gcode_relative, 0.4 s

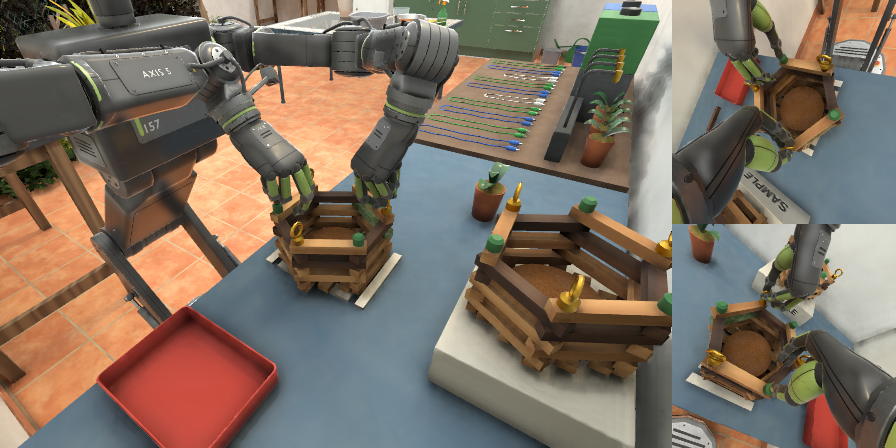R 409 -24 148, -1 0 -100, 100 1 -1, 34, tips 15 23 124, 24 71 126, 6 72 125, -10 40 66, -21 39 60. L 543 74 153, 18 28 -94, 52 79 33, 2, tips 14 -39 124, 24 -53 126, 6 -60 125, -10 -40 62, -21 -40 56. Base. Camera 758 -377 482, -46 64 -62, 83 56 -3

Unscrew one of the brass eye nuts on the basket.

T1 G91 G1 X0.0 Y0.0 Z0.0 A0.0 B0.0 C0.0 S35.5
T2 G91 G1 X0.5 Y-0.1 Z-0.5 A0.4 B-0.2 C32.5 S0.0
T2 M100 (ring) 0.1 -1.0 -3.1
T2 M100 (little) -0.7 0.0 -2.5
